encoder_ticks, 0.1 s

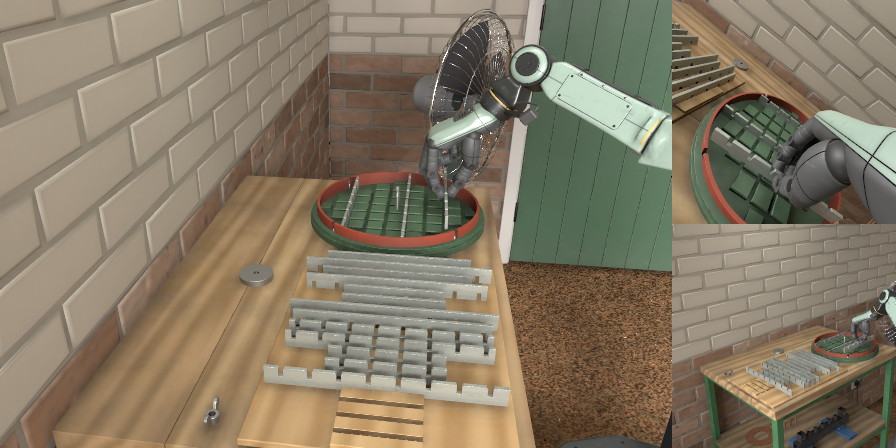R joints 54 -7 116 23 -76 -36, 398 -284 60, 4 -1 -100, 95 -30 4, 0, tips 19 48 147, 30 67 149, 8 67 149, -13 52 67. Torso joints 768. Base. Camera 776 733 514, -14 -88 -44, -99 16 -1
2668,1964,3363,2308,1183,1640,0,19,48,147,30,67,149,8,67,149,-13,52,67,768,0,0,2048

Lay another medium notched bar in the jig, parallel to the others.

2675,1960,3362,2320,1193,1630,0,21,65,140,28,58,146,7,58,144,-13,52,67,768,0,0,2048
